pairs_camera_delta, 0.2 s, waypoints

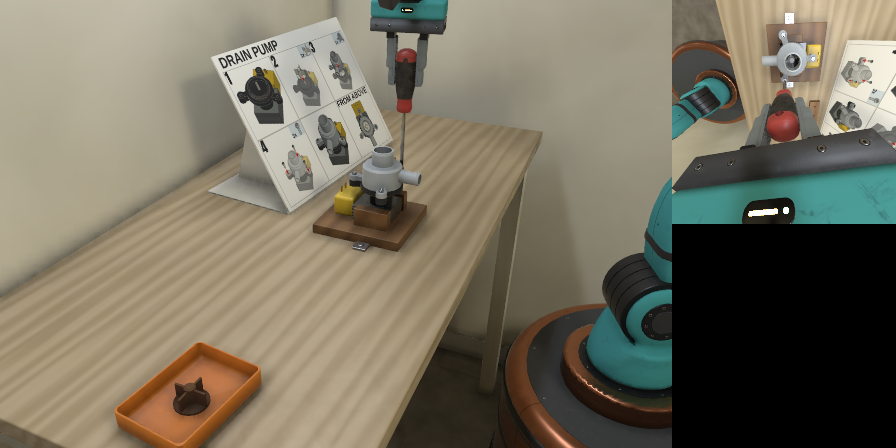R 111 -234 1008, 0 88 47, -97 -12 21, 32. Camera 526, 0 -88 -48

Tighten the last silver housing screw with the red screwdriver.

position x=-4 y=+0 z=+2 rotation rx=+0.2 ry=+32.4 rz=+16.9 grip=-10
